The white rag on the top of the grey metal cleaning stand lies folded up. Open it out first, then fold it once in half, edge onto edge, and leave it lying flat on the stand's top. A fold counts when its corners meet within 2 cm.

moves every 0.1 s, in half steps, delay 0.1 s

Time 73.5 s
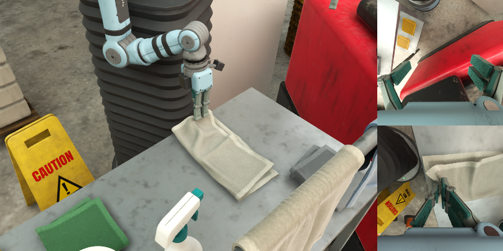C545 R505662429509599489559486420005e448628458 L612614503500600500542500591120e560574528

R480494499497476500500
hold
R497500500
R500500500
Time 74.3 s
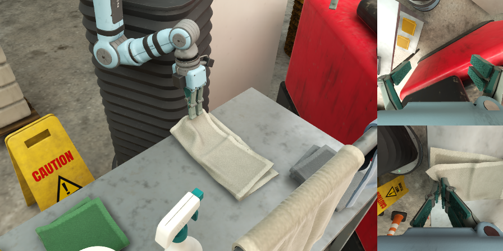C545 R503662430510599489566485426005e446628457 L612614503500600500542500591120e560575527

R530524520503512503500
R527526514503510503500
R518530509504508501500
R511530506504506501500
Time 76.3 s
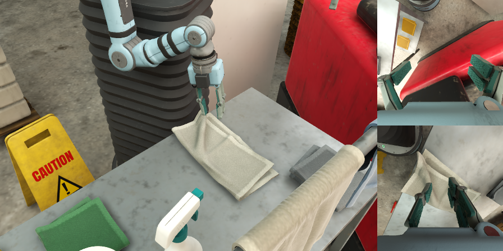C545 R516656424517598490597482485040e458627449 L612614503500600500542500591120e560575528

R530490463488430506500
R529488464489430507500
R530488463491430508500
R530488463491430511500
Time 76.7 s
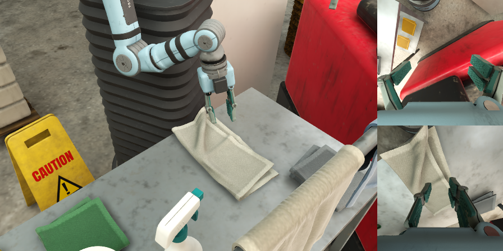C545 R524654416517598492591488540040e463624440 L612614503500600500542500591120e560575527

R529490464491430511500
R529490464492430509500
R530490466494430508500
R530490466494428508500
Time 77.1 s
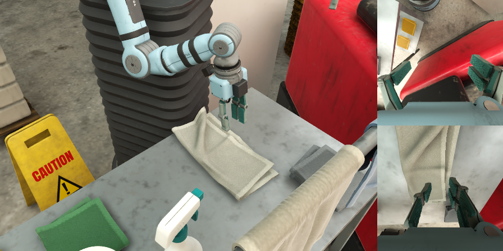C545 R529652409513599494565496576040e472620433 L612614503500600500542500591120e560575527

R529492464494428508500
R529494464494430508500
R530494466495430506500
R529494467495430506503
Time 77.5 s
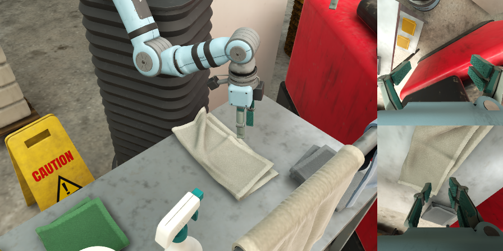C545 R536651401509600497515501599040e480614428 L612614503500600500542500591120e560575527

R529496467495428506500
R530498466496430505500
R530498466498428506500
R529498464498430506500
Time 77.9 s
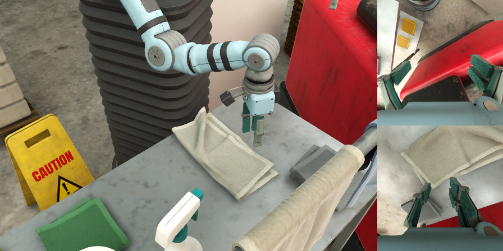C545 R542651394505600500464502593043e489606424 L612614503500600500542500591120e560575527

R530498466499430504500
R529498467499432504500
R519498479499454502500
hold
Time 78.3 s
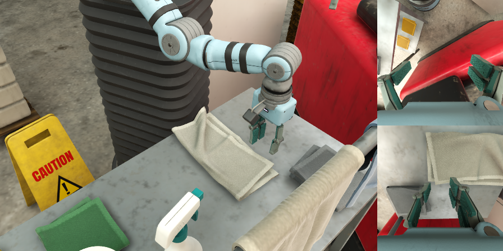C545 R547650387501600502428499569043e497596421 L612614503500600500542500591120e560575527

hold
hold
R498502499
R500512500e499512502 L500510500e500510500
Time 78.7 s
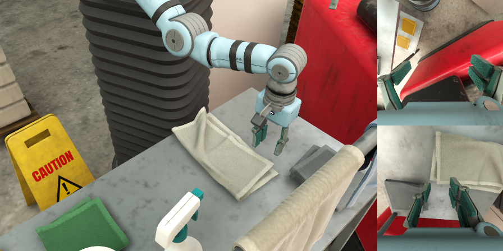C545 R547650387501600501427500569043e497596421 L612614503500600500542500591120e560575527

R500528500e500528500 L500528500e500528500
R500544500e500544500 L500544500e500544500
R500548500e500550500 L500550500e500550500
R500546500e500548500 L500546500e500546500
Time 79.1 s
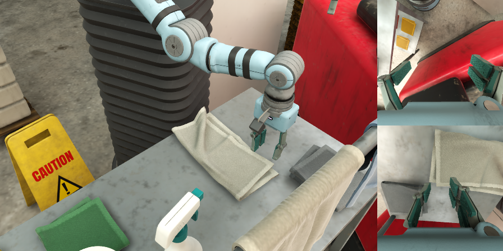C545 R547657387501600501427500569043e497604421 L612620503500600500542500591120e560582528

R500536500e500542500 L500536500e500540500
R500518500e500526500 L500516500
hold
L499498502
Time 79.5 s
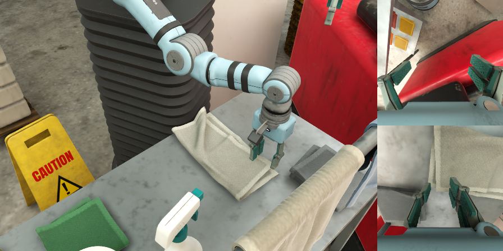C545 R548663387502600501427500569043e497610421 L612626503500600500542500591120e561587527

hold
hold
R503518503500502503500
R505536504502504504500
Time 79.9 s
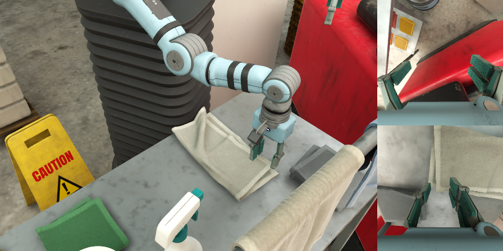C545 R548664387501600501428500569043e498609421 L612626504500600500542500591120e560587528

R505544504501506506500
R504538501501504506500
R503526500
R500514500
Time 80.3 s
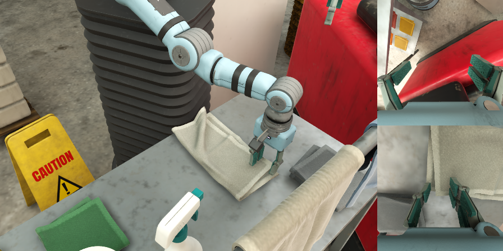C545 R548672388497600503430496571043e502603421 L612626504500600500542500591120e560587528

R498506499
R497502497498498499490
hold
R498500499500500500490
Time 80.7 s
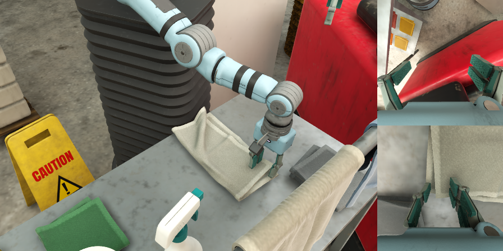C545 R548673388497600502429497570038e501604421 L612626504500600500542500591120e560587528

R498500499500500500490
R497500497500500500490
R497502497500500500490
R497500497500502500490
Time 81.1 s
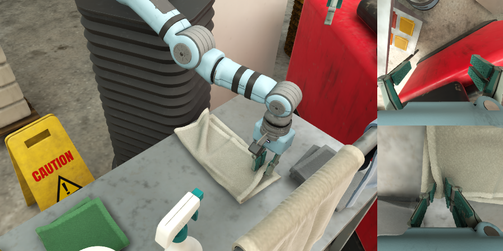C545 R547673387497600502429497571016e501604421 L612626504500600500542500591120e560587528

R498500499500500500492
R498500499500498500494
R500500497
R498500496500502500500
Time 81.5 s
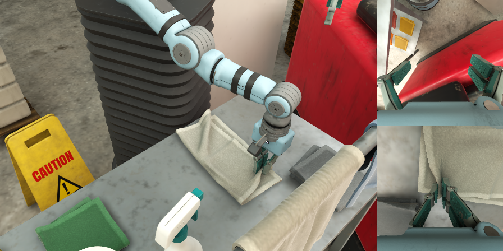C545 R547673387497600502429497570008e501604420 L612626504500600500542500591120e560587528

hold
R497498500500498500500
R497482500
R497466500
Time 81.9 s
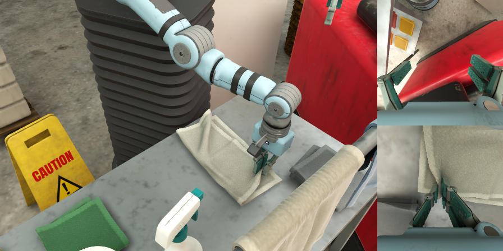C545 R547672386497600502429496570008e500605420 L612626504500600500542500591120e560587528

R496458502
R496460502
R499474502
R499490502
